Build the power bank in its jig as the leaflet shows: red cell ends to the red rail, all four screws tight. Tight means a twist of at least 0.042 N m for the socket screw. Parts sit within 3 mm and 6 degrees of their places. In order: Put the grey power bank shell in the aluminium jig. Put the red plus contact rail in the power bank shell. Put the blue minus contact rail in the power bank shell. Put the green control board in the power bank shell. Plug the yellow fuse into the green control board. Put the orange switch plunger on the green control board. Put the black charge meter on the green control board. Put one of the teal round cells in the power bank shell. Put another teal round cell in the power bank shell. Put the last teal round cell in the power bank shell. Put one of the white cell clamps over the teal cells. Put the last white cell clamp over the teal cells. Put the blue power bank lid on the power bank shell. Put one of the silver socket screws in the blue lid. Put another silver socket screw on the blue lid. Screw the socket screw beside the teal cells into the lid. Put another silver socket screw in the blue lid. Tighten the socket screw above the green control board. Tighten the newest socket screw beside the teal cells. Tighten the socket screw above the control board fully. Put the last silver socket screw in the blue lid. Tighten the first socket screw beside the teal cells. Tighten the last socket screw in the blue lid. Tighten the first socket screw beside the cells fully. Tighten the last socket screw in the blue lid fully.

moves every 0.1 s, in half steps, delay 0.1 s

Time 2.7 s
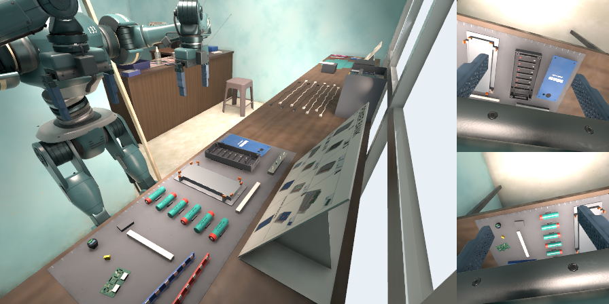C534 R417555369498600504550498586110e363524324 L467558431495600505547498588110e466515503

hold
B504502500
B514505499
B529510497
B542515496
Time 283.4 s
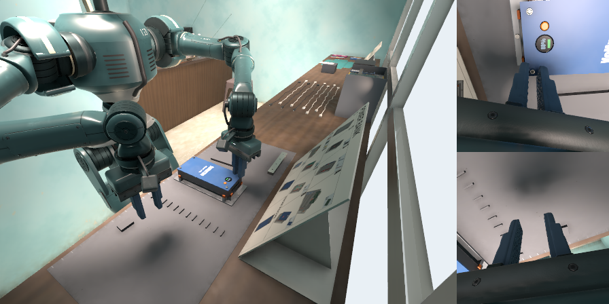C534 R454598334501600496431498428030e382545313 L504604375494600496415498553012e504531448

L500502500500378500500
L500500500499378498500
L500500500500378500500
L501498502500378500500
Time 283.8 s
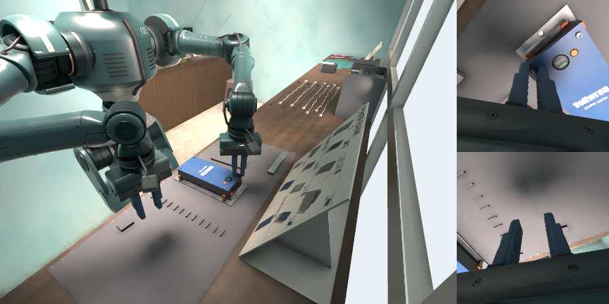C534 R454598334501600496431498428030e382544313 L506604373500600493405498468012e504529448

L500500500500376500500
L500500500500378500500
L499500498500378500500
L499500498500378500500
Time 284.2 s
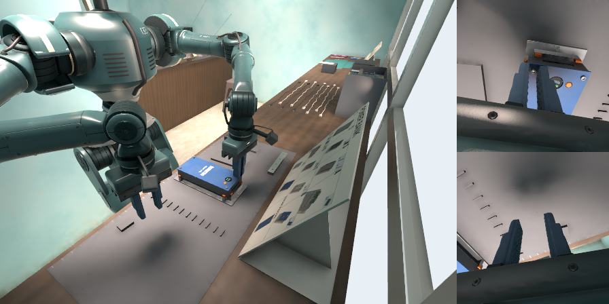C534 R454598334501600496431498428030e382544313 L508604374506600495465498406012e503528448

L499500498500378500500e495486494
L500500500500378500500
L500500500500378500500
L500500500500376500500
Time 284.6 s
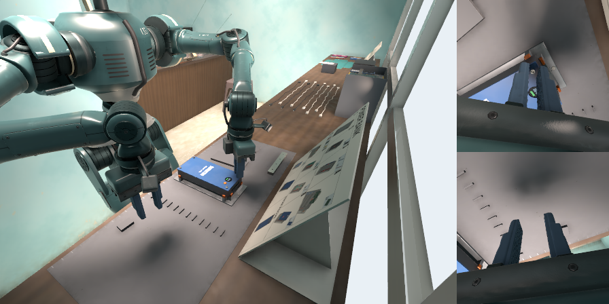C534 R454598334501600496431498428030e382544313 L508604376507600501550498414012e503525447

L500500500500380500500
L500500500500396500500
L498500501501418502500
L498500501501454502500
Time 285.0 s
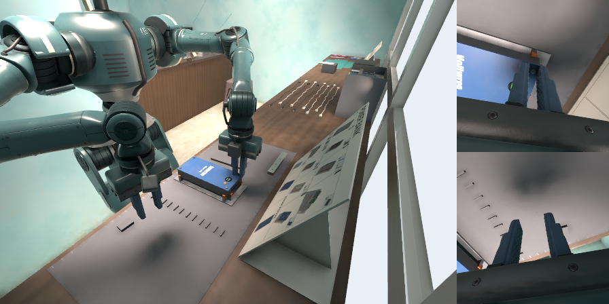C534 R454598334501600496431498428030e382544313 L507604378504600506596498471012e502524446

L501500502500482500500
hold
hold
L500502500500532500488
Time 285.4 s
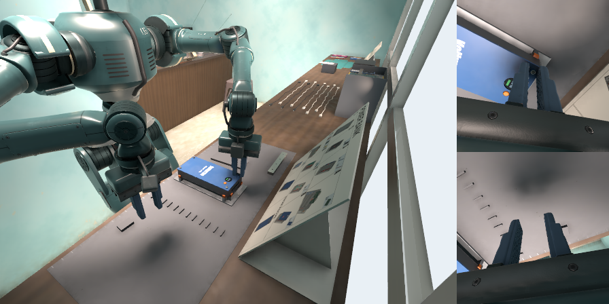C534 R454598334501600496431498428030e382544313 L507604378504600506598498479012e502524447

L500502500500566500500
L500500500500594500500
L500500500500610500500
L498500501500620500500
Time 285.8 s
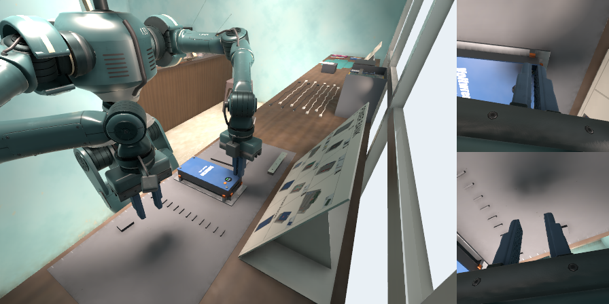C534 R454598334501600496431498428030e382544313 L508604377507600503568498426006e503525447

L498500501500624500500
L498500501500624500500
L500500500500622500500
L500500500500622500500
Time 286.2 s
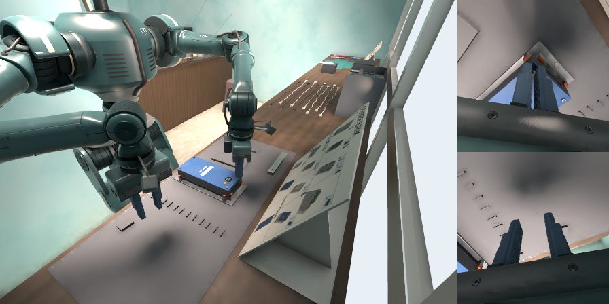C534 R454598334501600496431498428030e382544313 L508604375507600497486498401006e503528448

L500500500500624500500
L501498502500622500500
L501498502500622500500
L500500503500622500500
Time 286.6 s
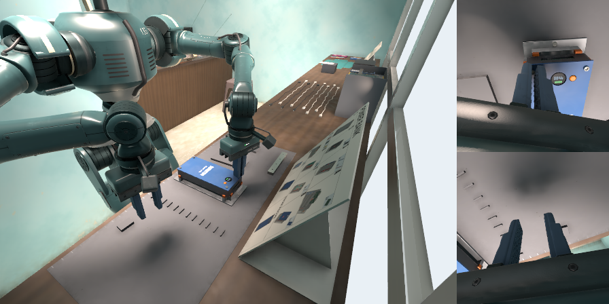C534 R454598334501600496431498428030e382544313 L506604373502600493414498449006e504529448

L501500502500622500500
L501500502502622499500e499496498
L500500500502622499500
L500500500500624500500
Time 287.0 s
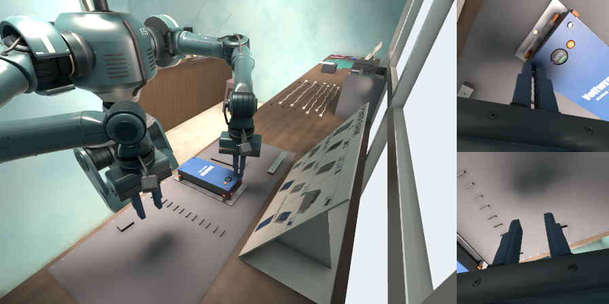C534 R454598334501600496431498428030e382545313 L504604374496600494406498533006e504530448

L500500500500618500500
L500500500500590500500
L500500500500468500500
hold
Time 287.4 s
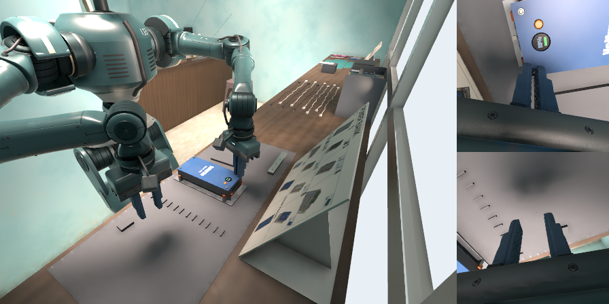C534 R454598334501600496431498428030e382545313 L504604375494600497428498569006e504530449

hold
hold
hold
L500500500500522500500
L500500500500548500500
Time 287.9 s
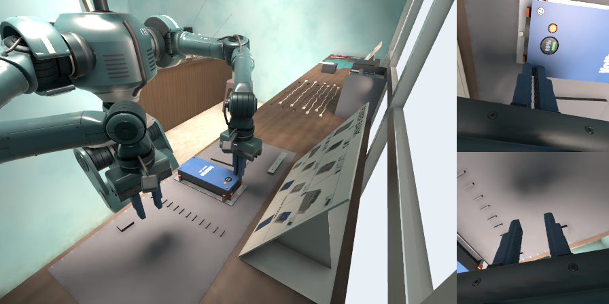C534 R454598334501600496431498428030e382545313 L504604375494600496420498559005e504530449

L500500500500570500500
L500500500500582500500
L500500500500590500500
L500500500500588500500
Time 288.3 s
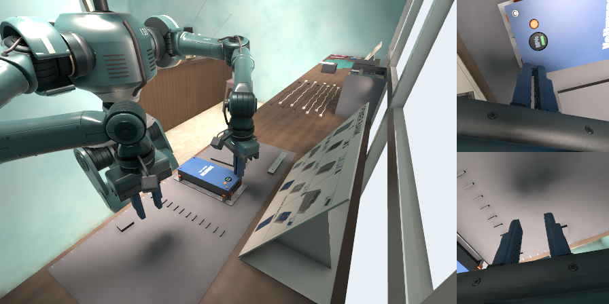C534 R454598334501600496431498428030e382545313 L504604376493600499460498592006e504531449

L498500501500578500500
L498500501501560502514
L498500501501536502506
hold
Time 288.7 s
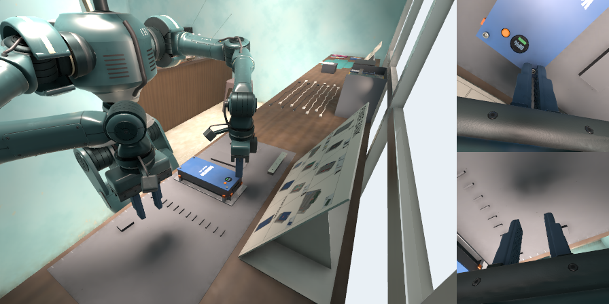C534 R454598334501600496431498428030e382545313 L504604377493600503509498600010e504532449

hold
hold
hold
L501496502
L500484503
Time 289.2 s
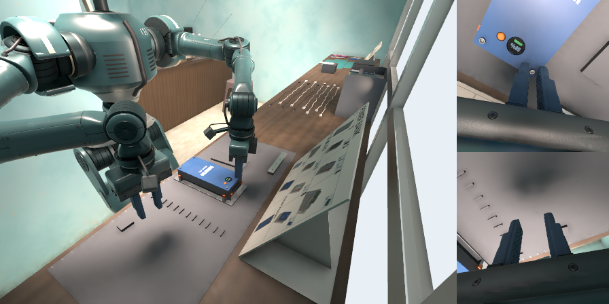C534 R454598334501600496431498428030e382545313 L504604377493600503512498599012e504532449

L502470509
L503464530
L508464557500500500518
L509480591500500500500e535470589
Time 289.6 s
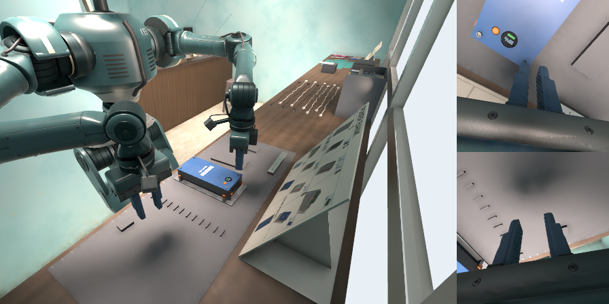C534 R454598334501600496431498428030e382545313 L505597384493600503512498599015e508527456

L513492616
L516498631
L518498632
L516500626
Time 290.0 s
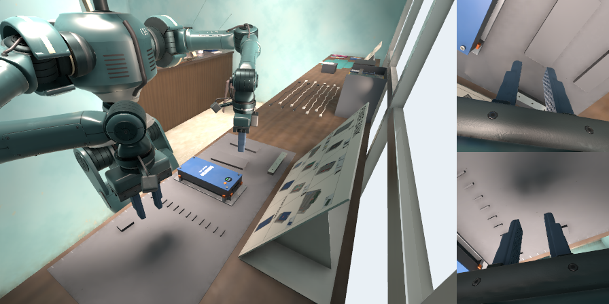C534 R454598334501600496431498428030e382545313 L508596409494600502512499599030e514523481

L514502615
L508502584
L506500551
L503500523
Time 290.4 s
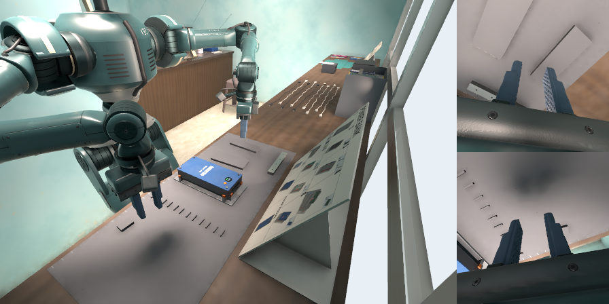C534 R454598334501600496431498428030e382545313 L510596427493600502512499599030e513523499

hold
hold
hold
hold
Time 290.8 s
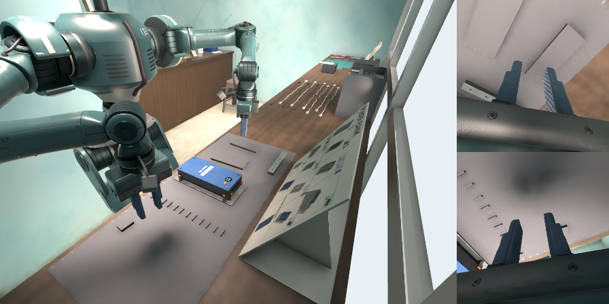C534 R454598334501600496431498428030e382545313 L510596428493600503512498599030e513523500

hold
hold
hold
hold
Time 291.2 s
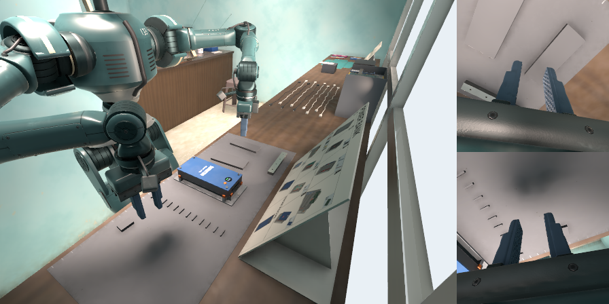C534 R454598334501600496431498428030e382545313 L510596428493600503512498599030e513523500

hold
hold
hold
hold
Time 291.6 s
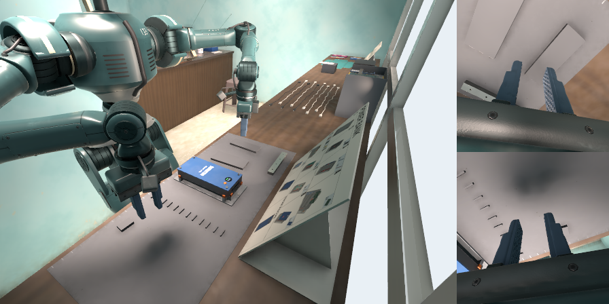C534 R454598334501600496431498428030e382545313 L510596428493600503512498599030e513523500

done
